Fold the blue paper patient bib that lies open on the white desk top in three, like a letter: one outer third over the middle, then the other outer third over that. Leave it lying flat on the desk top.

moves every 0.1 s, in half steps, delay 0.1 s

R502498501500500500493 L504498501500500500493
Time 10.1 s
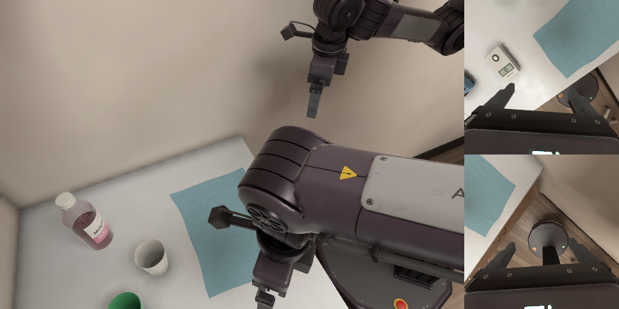C550 R548616384500600500537500593110e627592415 L516628286500600500537500593110e572530248

R494500501502496504500 L493498510501496503500
R482500498503490509480 L476496528502490508480
R466500496503484517500 L460494548504484512500
R453500495504480522486 L443492566506478516479e481564528
R446500495506476523500 L434492576505476518500e465554537
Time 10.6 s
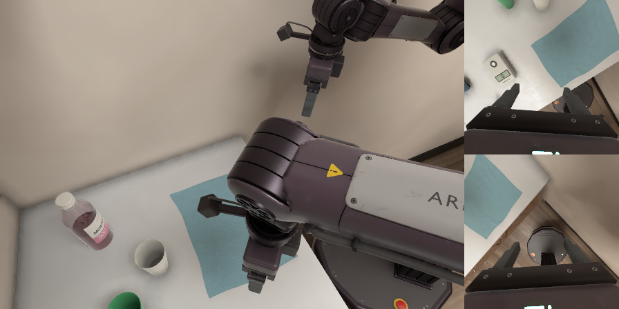C550 R542617383491600502528500596083e626592417 L509628294493600502528500596083e571538250

R442500492506474523486 L430490578502474518486e457550546
R443500491503474524500 L430488578503474517500e451540551
R445500492501474523487 L431486577502474516487e447536556
R446500490501474520500 L431486577500474514500e446536565
R445500489499474516500 L432488575500474514500e444526571
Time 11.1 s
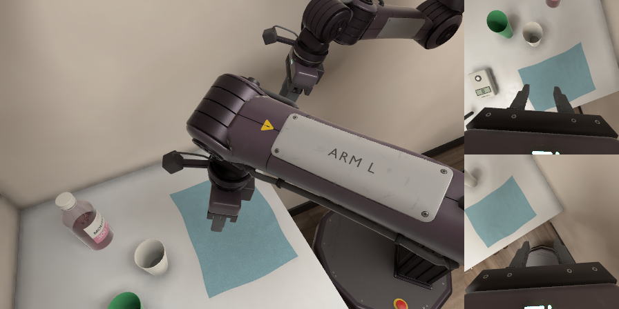C550 R525617380469595501503500600050e620591420 L489625315478598501503500600050e559550263

R460500492499480512500 L450490556500480510500e458512554
L481492524499492504500
R503498499
Re491496499
R498498499499498502486 L498498506501498503486
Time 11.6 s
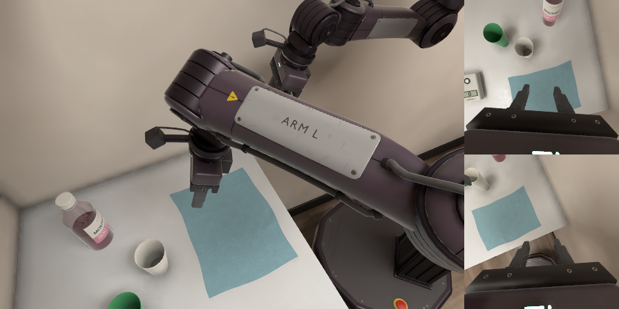C550 R518618378463593497492500600050e617589420 L480624325473596497492500600050e551554274

R473500496498488506500 L467494538499488504500
R458502494499480509500e466486501 L448490559498480506500
R472502498498486506500e467486506 L465492544499486504500
Re478490507 L492496516
R506496499
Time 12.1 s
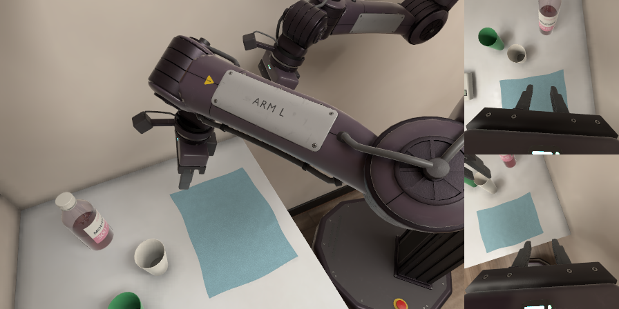C550 R511618378460591492482500598036e611587421 L471623333470595494482501598036e545556284

R505494496500500500490e481488506 L507494497502500501490
R487498494499492502500e467482509 L481494524501492503500
R460502495498480506500 L448490559499480504500
R446504495498474506500 L432488579498474503500
R445504492498474503500e448464506 L431486581498474503500
